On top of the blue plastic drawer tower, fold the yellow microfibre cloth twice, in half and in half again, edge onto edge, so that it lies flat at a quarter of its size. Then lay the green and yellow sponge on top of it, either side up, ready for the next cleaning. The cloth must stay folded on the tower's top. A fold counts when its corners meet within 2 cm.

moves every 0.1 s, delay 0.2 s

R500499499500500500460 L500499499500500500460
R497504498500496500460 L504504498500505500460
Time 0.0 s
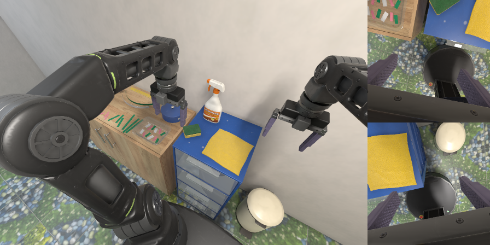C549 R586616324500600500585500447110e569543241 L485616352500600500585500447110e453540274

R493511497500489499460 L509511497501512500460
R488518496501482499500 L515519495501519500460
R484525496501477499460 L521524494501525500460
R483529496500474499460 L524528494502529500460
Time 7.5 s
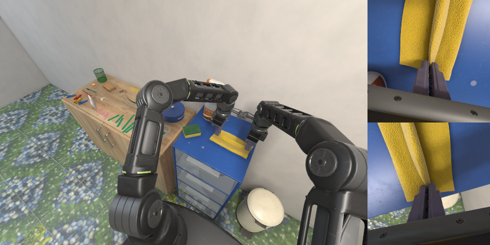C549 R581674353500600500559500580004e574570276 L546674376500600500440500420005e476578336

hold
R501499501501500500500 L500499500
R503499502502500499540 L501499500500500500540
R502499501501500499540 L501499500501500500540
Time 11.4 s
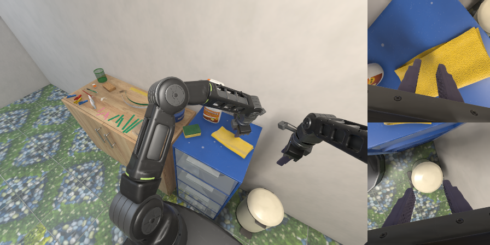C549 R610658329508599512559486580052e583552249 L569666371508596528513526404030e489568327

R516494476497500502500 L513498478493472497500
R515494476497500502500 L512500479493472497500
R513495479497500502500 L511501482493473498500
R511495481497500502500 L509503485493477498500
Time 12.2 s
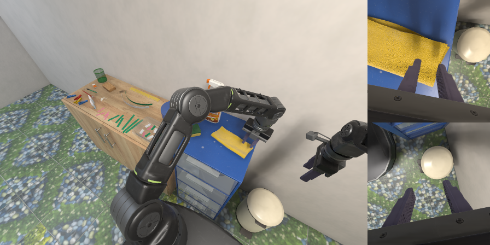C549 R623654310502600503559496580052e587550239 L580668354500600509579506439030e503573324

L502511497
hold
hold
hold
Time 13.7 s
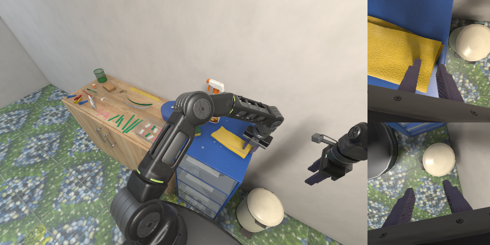C549 R625654307502600502559497581052e587550238 L581677352500600508575505434030e505577326

hold
L499501500
hold
hold
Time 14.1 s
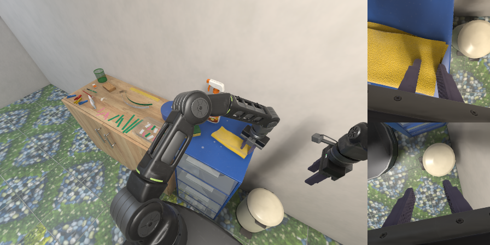C549 R625654307502600502559497581052e587550238 L580678353501600508572505430030e504578326

L499500499
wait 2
L499500500500500500490
L499500500500500500490
L498500500500500500490
hold
L498500500501500499490
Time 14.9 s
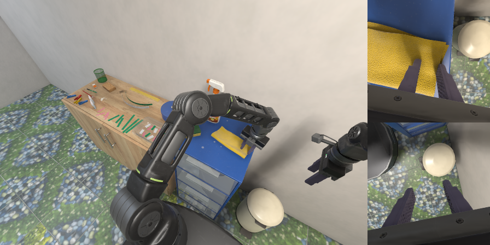C549 R625654307502600502559497581052e588550238 L580679353501600508572505430030e504578327

L498500500501500499490
L498500500500500500492
L499500501500500500494
L499500501500500500495
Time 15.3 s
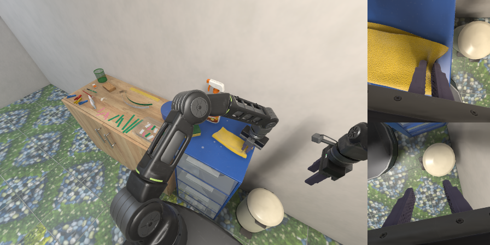C549 R625654307502600502559497581052e588550238 L580679354501600509572505430010e504577327

L498499500
L496489501500500501500
L494478504
L490470509498500497500
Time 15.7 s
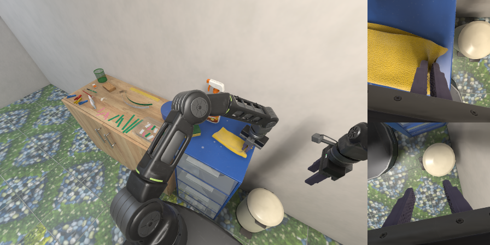C549 R625654307502600502559497581052e587550238 L579678354501600509572506430007e503577327

L484469513494500493500
L479474518491500490500
L478481520489500489500
L481487518490500491500
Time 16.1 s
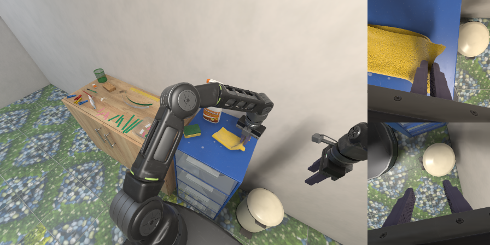C549 R625654307501600502559497581052e587550238 L574666359507600503572497430007e496572327

L485491513493500493500
L492495506
L497498501
hold
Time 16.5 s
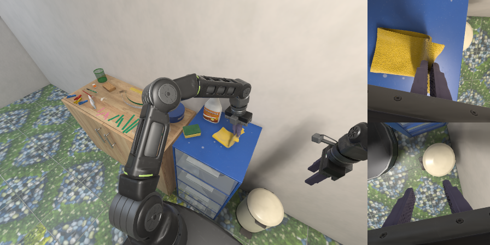C549 R625654307502600502559497581052e588550238 L567661366520598491570480432007e482572332

hold
hold
hold
L496501502500498494500
L493503506501496486500
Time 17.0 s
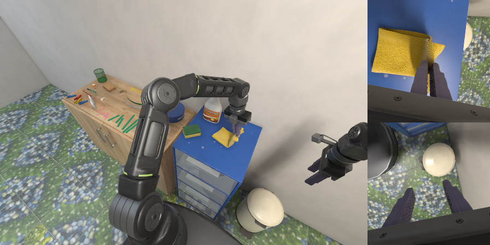C549 R625654307502600502559497581052e588550238 L567661366520598491570480432007e482572332

L489503511502495480500
L487504512501495477500e450503503
L485509514498495479500e454517508
L484514514494497484500
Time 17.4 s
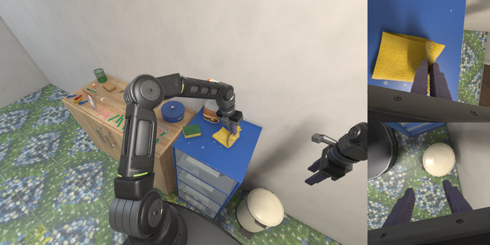C549 R625654307501600502559498581052e588550238 L563662370541591495568466435007e470570332

L486516512493499489500
L490515509494500492500
L493515506496500495500
L495513503497500497500
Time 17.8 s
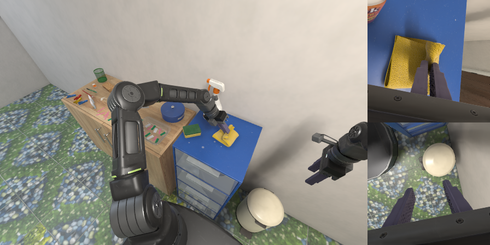C549 R625653307502600502559497581052e588550238 L557668375559580490561447441007e455579336

L497507501
L499502500
hold
hold
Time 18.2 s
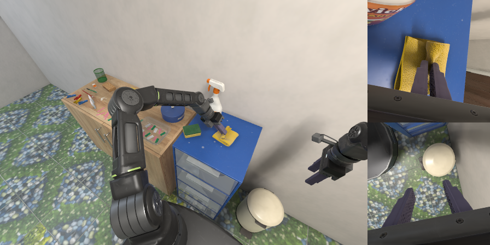C549 R625653307502600502559497581052e588549238 L556673377563577487559443443006e452586339

hold
hold
hold
L501499498
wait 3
L498499501
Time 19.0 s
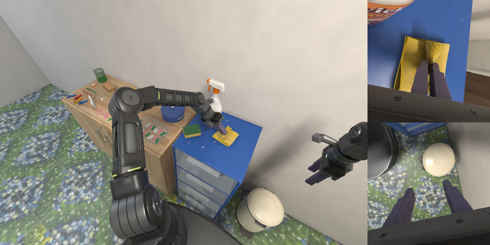C549 R625653307502600502559497581052e588549238 L556673377562577487559443443006e452586339

L496499502500500500529
hold
L499499500
hold
hold
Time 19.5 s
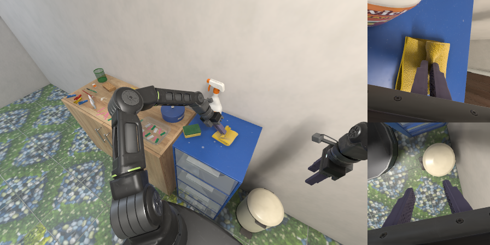C549 R625653307502600502559497581052e588549238 L555673378562577487559443443009e451586339

hold
hold
hold
L493493505
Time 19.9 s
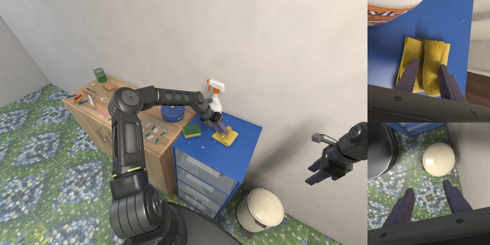C549 R625653307502600502559497581052e588549238 L555673378562577487559443443035e451586339

L487486511
L484479513
L483474512501501501540
L479478508504506505540
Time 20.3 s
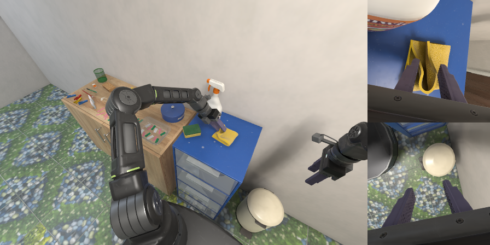C549 R625653307502600502559497581052e588549238 L551669381562577487559443443035e450585338

L475486503507512511540
L470493499509517516540
L466496497511520519540
L464497496512521520540
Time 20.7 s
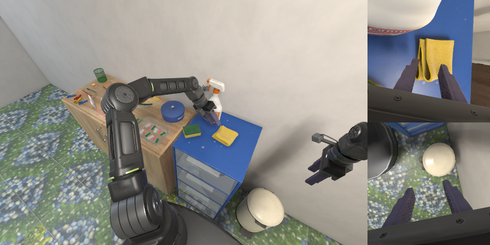C549 R625653307502600502559497581052e588549238 L541661385552585486557454432042e450580335

L464498496512522521500e510486494
L466499497512522521500
L469500499511520519500
L471504498508515515500
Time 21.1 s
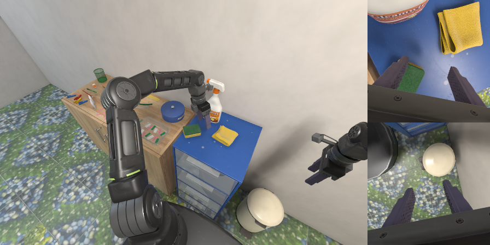C549 R625653307502600502559497581052e588550238 L526660384520598491540483410078e454572332

L473509498505510510500
L478513498
L483515498
L491510499
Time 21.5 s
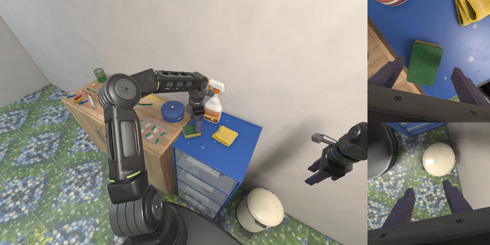C549 R625653307502600502559497581052e588550238 L513663383501600500523500403086e455568329

hold
hold
hold
L500510499
L500521500
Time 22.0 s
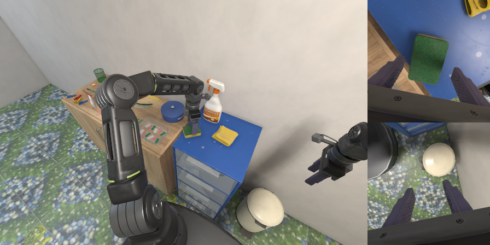C549 R625653307502600502559497581052e588550238 L510667383500600500523500403086e453568329

L501524501
L501521501
L501512500
L500503499501500500500
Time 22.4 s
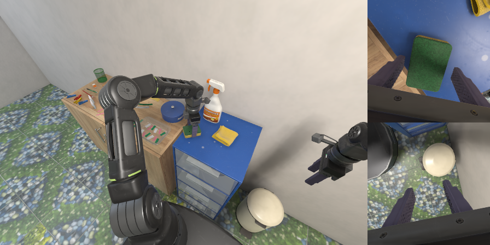C549 R625653307502600502559497581052e588550238 L510675384500600499523499403086e454571331

hold
L500498499500500500463
hold
L500499499
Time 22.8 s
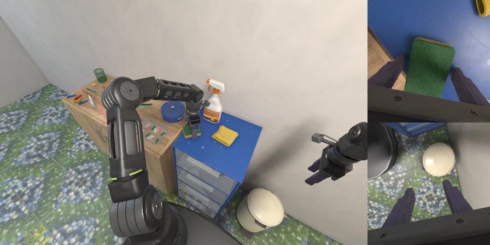C549 R625653307502600502559497581052e588550238 L511678384500600500523500403086e455572332

hold
hold
hold
hold
